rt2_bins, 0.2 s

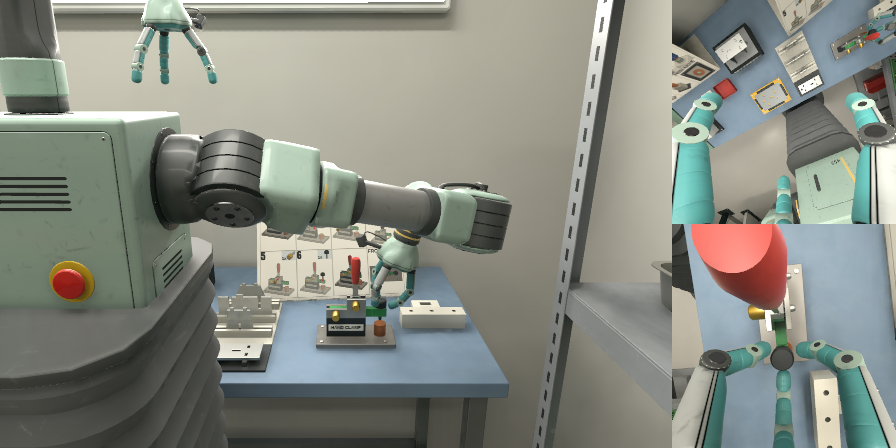R 428 -449 101, 0 32 -95, 81 -55 -19, 35, tips 0 -25 146, 21 12 146, -23 13 147. L 453 -11 584, 0 0 -100, 0 -100 0, 142, tips 0 82 147, 71 -41 147, -71 -41 147. Base. Camera -512 -348 554, 96 0 -28, 0 -100 0

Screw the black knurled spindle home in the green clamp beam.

0 128 128 128 124 103 207 191 128 128 128 128 128 128 128 128 128 128 128 128 128 128 128 0 128 128 128 128 128 128 128 128 128 128 128 128
